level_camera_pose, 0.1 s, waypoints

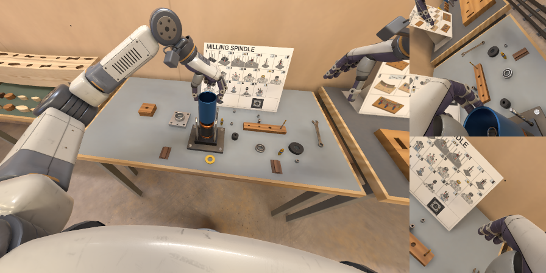R 411 256 395, 0 100 0, -4 0 100, 96, tips 15 -12 123, 21 106 124, 4 106 125, -13 107 122, -28 104 102. L 11 309 407, -1 100 3, -100 -1 -5, 59, tips 15 -8 124, 24 -82 125, 6 -82 125, -10 -43 56, -22 -42 51. Camera 549, 0 79 61, 100 0 0
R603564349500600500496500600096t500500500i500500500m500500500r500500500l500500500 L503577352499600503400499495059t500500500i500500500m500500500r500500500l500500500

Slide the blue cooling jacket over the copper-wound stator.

L503581352499600502400499494044t500485499i499507499m500507498
